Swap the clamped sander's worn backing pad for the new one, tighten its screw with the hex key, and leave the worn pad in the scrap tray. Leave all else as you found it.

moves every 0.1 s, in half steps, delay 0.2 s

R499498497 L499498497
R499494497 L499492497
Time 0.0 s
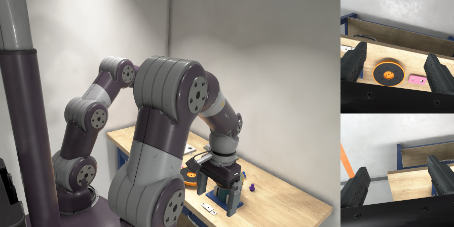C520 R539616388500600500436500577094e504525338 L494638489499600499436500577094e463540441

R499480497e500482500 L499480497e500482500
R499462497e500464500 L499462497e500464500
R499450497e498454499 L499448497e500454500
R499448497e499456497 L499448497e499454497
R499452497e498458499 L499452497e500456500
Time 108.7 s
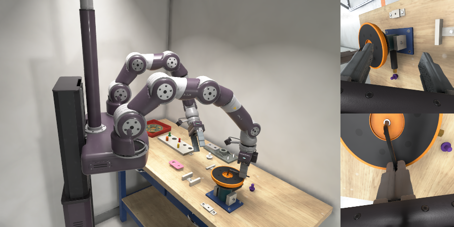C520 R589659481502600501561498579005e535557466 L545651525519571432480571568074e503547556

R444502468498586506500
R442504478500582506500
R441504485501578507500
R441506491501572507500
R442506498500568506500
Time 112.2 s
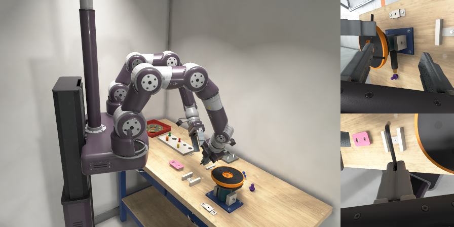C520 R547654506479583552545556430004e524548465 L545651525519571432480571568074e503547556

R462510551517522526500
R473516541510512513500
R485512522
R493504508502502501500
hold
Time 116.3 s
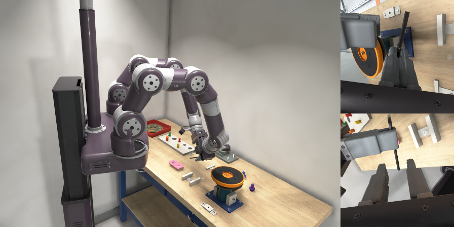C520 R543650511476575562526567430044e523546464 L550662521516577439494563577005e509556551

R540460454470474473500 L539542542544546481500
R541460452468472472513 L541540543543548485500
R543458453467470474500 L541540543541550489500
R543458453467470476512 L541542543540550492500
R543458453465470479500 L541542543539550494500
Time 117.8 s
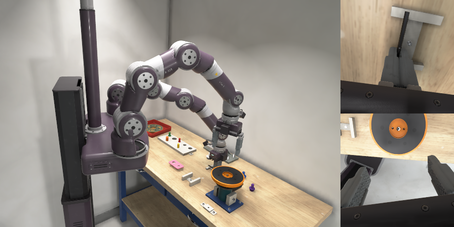C520 R568628485500600500580500440094e515528465 L574697545500600500580500560005e522592543

hold
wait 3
R496498500
hold
hold
hold
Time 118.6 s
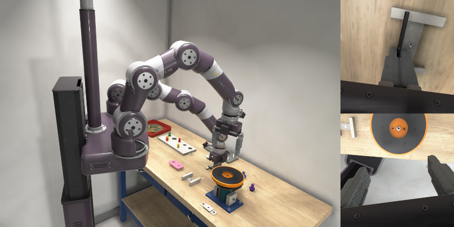C520 R567628485500600500580500440094e515528465 L574698545500600500580500560005e522593543

L498498499500500500511
hold
hold
L497498501
L497492501
L497482501
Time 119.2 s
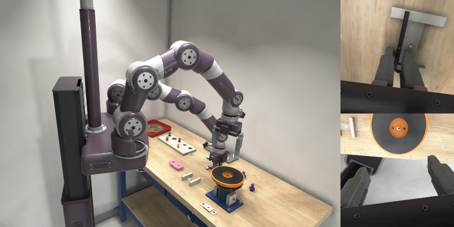C520 R567628485500600500580500440094e515528465 L574698545500600500580500560016e522593543

L494468500500500500510
L486458498
L477446497500500500525
L467434497
L458424496499500502522
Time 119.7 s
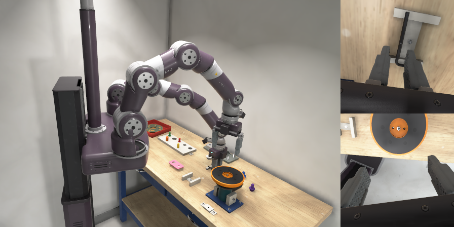C520 R567628485500600500580500440094e515528465 L572689545501600500580499560049e522581543

L457422495
L457422495499500502523
L457422495
L467440497
L481470499
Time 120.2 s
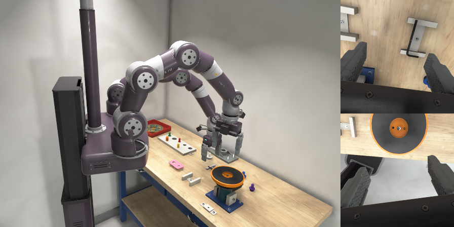C520 R567628485500600500580500440094e515528465 L561669544501600499580499560094e515557542

hold
hold
hold
hold
hold
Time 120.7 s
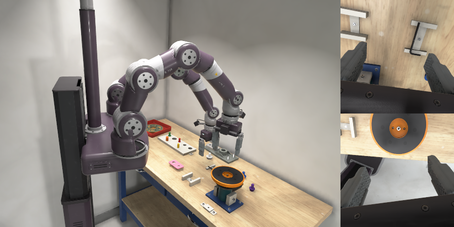C520 R567628485500600500580500440094e515528465 L559665544500600499580500560094e514554542

hold
hold
hold
hold
hold
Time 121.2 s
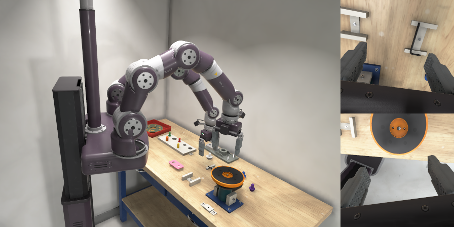C520 R567628485500600500580500440094e515528465 L559665544500600499580500560094e514554542

hold
hold
hold
hold
hold
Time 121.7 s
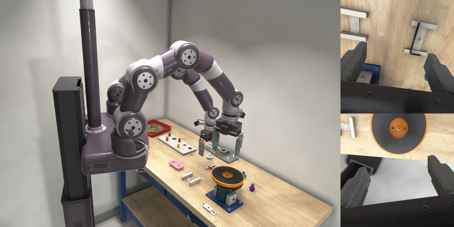C520 R567628485500600500580500440094e515528465 L559665544500600499580500560094e514554542

done
